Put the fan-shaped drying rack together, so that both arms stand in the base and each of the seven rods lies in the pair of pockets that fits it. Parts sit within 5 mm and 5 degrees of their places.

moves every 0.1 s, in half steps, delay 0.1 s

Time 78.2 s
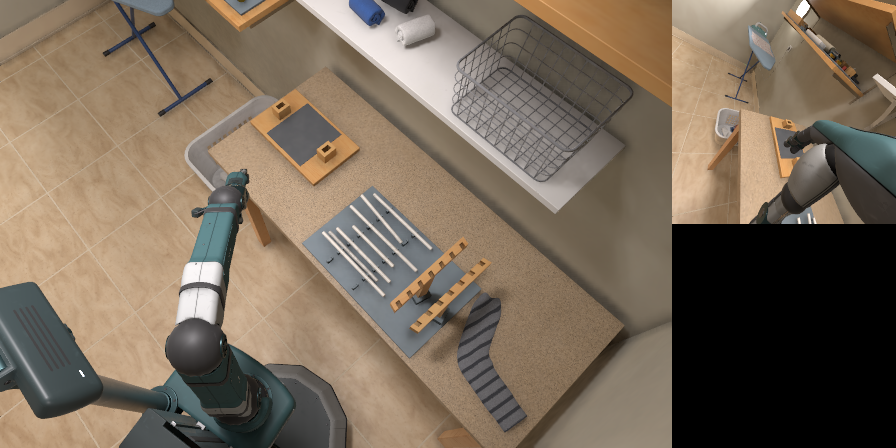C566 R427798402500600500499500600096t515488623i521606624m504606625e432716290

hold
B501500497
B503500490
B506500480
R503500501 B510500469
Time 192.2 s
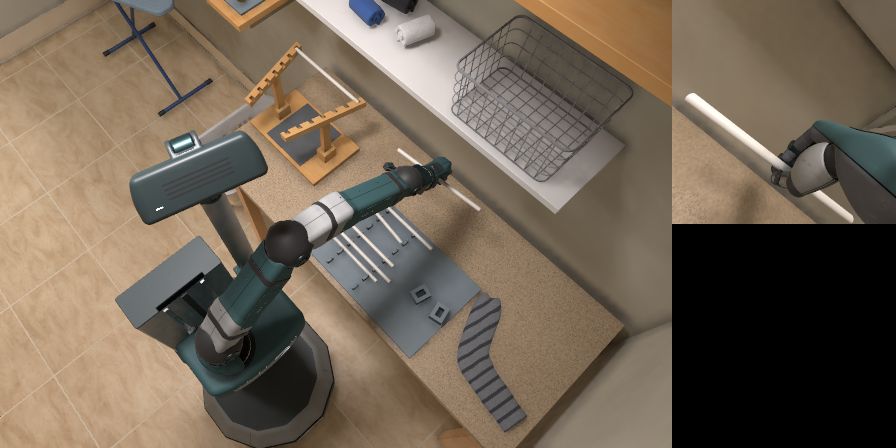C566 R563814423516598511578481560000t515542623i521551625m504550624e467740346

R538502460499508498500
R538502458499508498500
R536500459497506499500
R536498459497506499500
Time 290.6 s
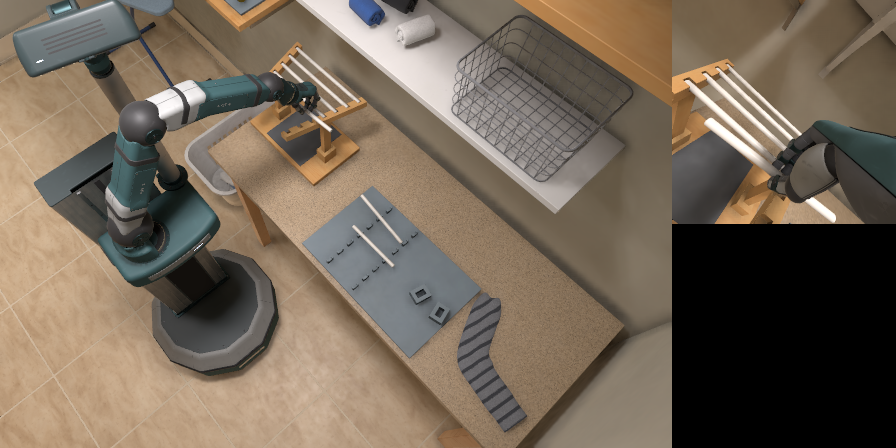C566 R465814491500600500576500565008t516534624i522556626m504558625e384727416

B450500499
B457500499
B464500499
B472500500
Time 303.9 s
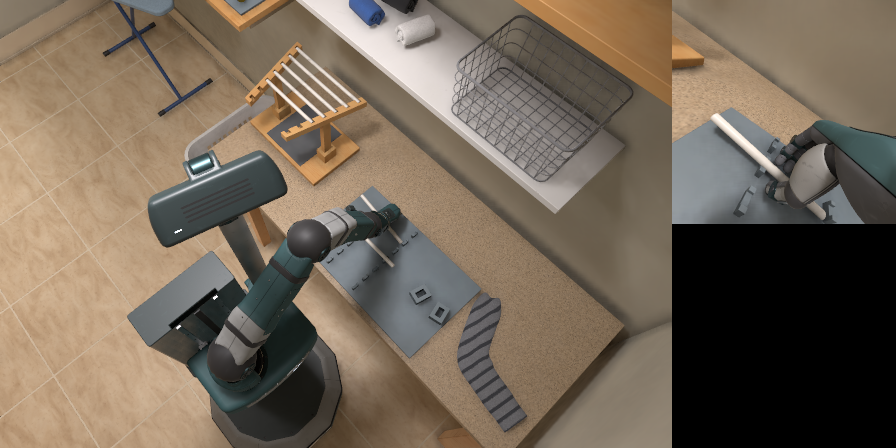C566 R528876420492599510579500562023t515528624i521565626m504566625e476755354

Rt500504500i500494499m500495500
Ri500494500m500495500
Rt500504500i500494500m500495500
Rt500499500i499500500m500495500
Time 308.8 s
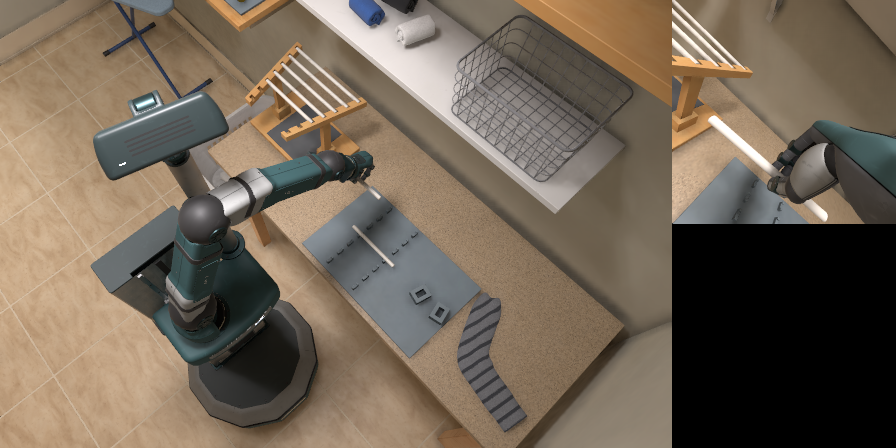C566 R504813430500600500575500566008t515533624i521555626m504556626e427722353

B428500499
B428500499
B430500499
B433500500
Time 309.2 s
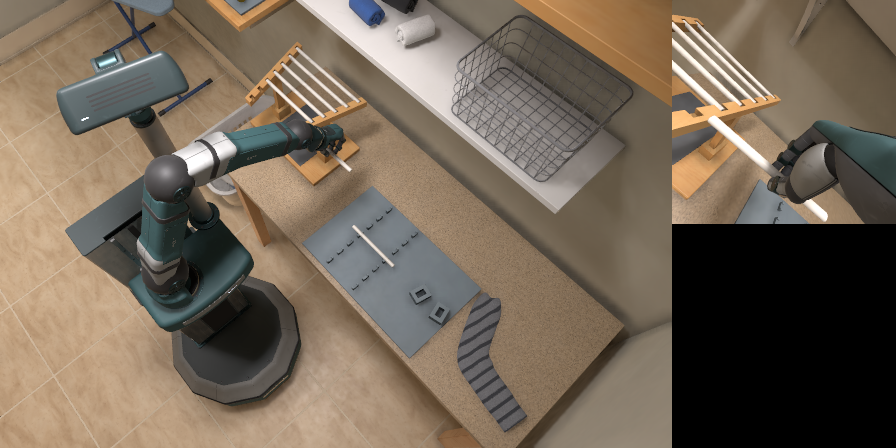C566 R484813453500600500575500566008t515533624i521555626m504556626e407722376

B437500500
B441500500
B448500499
B455500500
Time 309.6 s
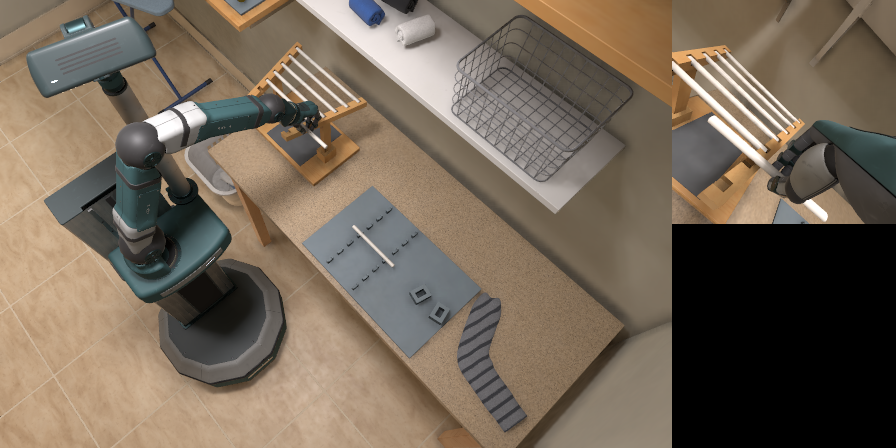C566 R467813472500600499575500566008t515533624i521555626m504556626e389722396

B463500500
B471500500
B480500500
B489500500
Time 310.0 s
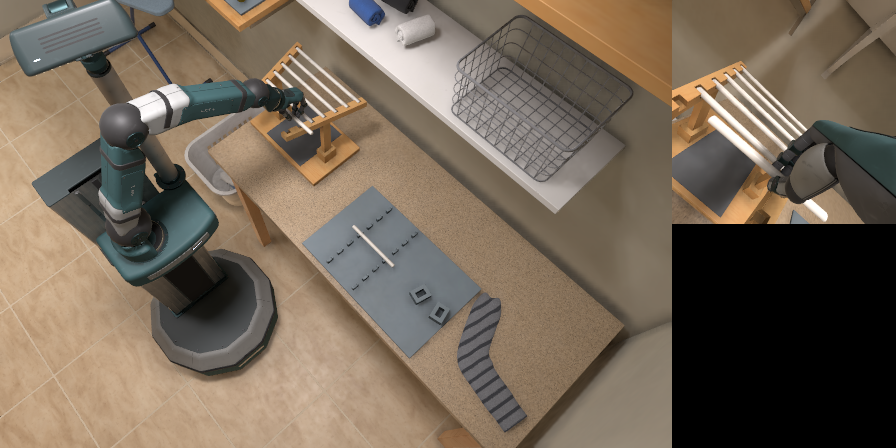C566 R457813484500600499575500566008t515533624i521555626m504556626e378722409

Rt503509498i499492497m500498499
hold
hold
hold
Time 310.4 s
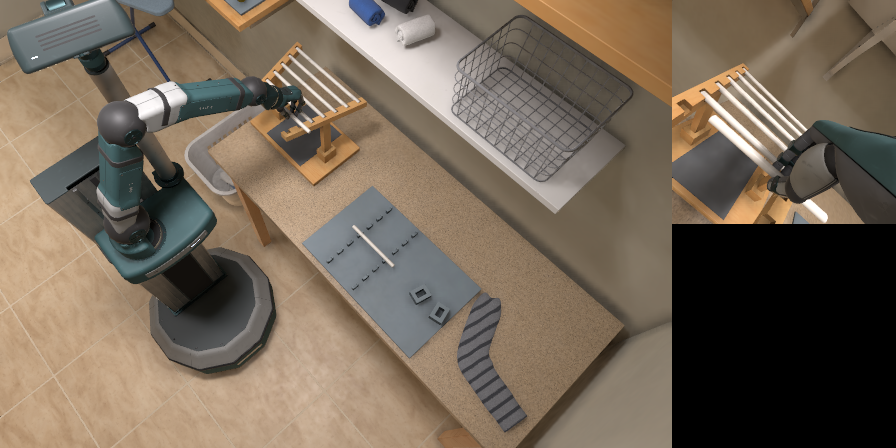C566 R456813484500600500575500566008t515533625i521555626m504556626e377722411

hold
hold
hold
R494500507
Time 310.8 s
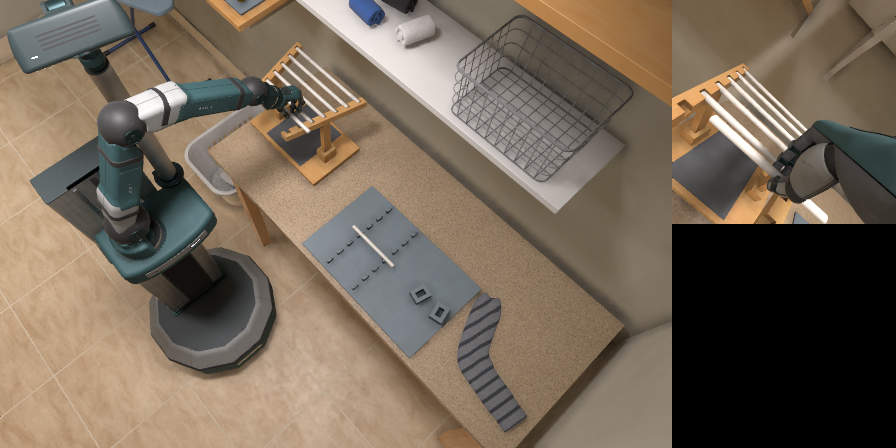C566 R456813485500600500575500566008t515533625i521555626m504556626e377722411

R490500512
R484500519501498502500
R479500523501496502500
R476504526503496501500
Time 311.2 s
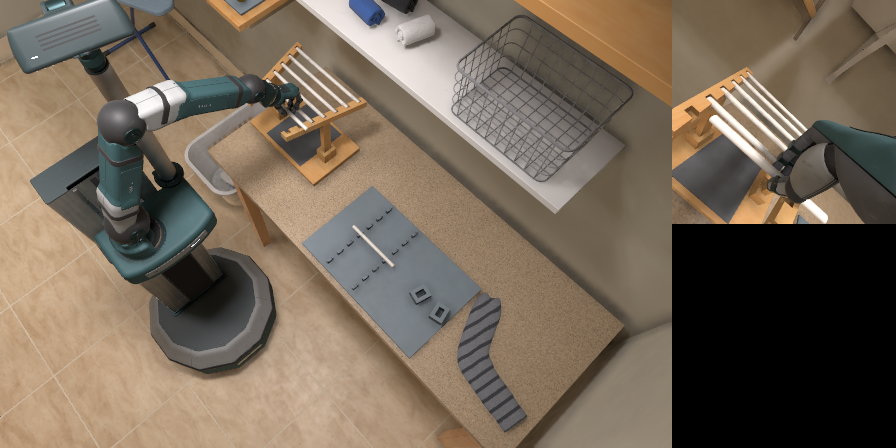C566 R453814488499600500574500567008t515533625i521555626m504556626e376723412

R474506529503496501500
R479510525503496501500
R484512521
R490514512
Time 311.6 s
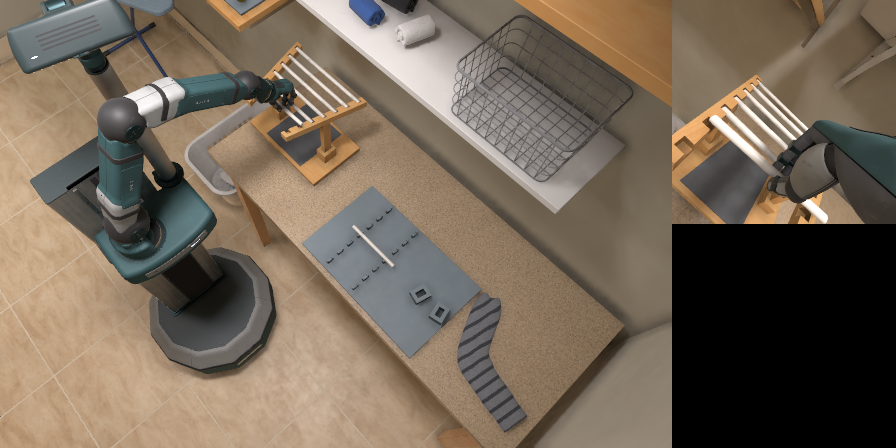C566 R449815493499600501572500569008t515533625i521555626m504556626e376723413

R494512507
hold
R498502501500500500500
hold
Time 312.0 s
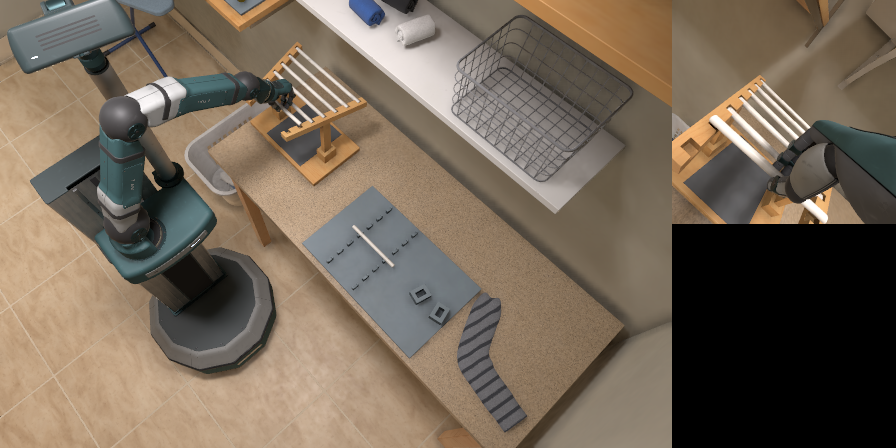C566 R448817494498600502572500569008t515533625i521555626m504556626e376723414

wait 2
R503502501501502502500
R503506503503506503500
R503510501
R500512500501502502500
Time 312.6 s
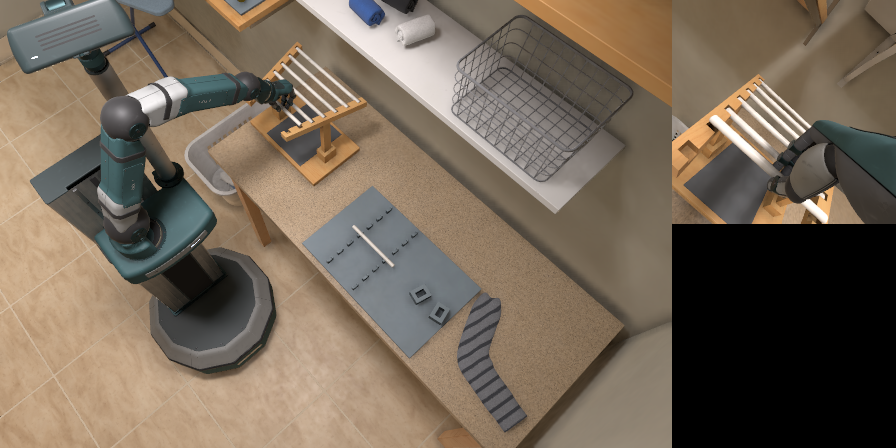C566 R449818495497600503574500567008t515533625i521555626m504556626e377724415

R499512498
R500512500
R500512500
R500510500t503509498i500493497m500499500
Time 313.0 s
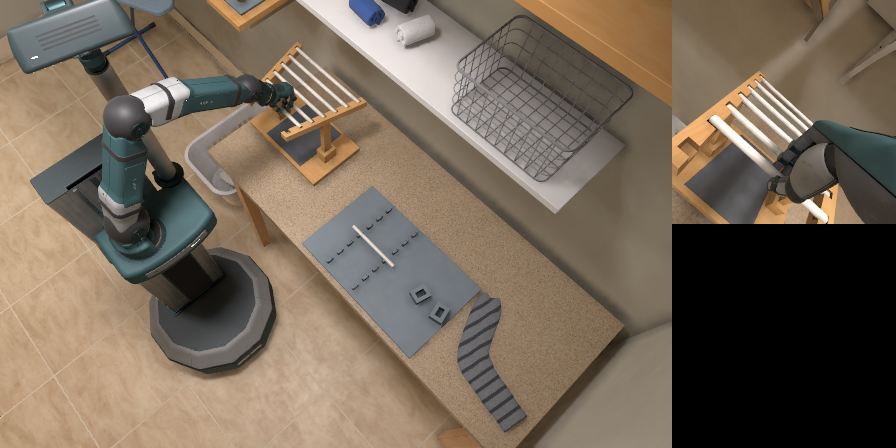C566 R449821495496600503574501567008t515533625i521555626m504556625e378724416

R500508500
R500506500
hold
hold
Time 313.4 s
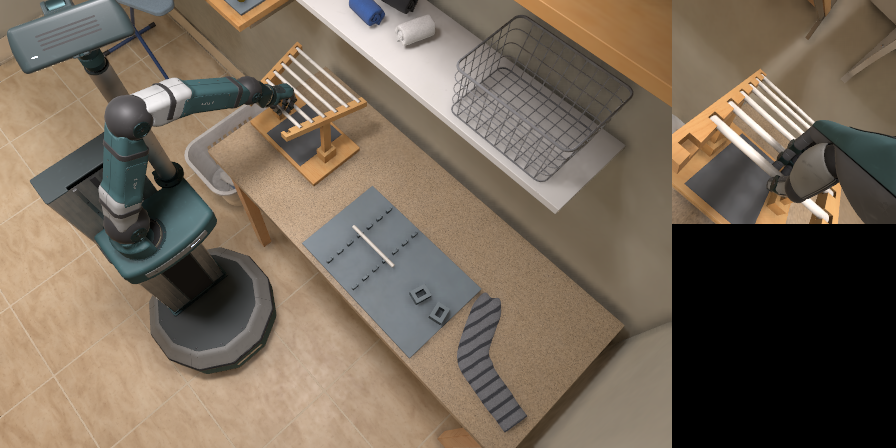C566 R449822495497600503574501567008t516533625i522555626m504556626e378725416

hold
Rt502507498i499494498
Rt501503499i500498499m500500499
Rt500499500i500501500m500501500
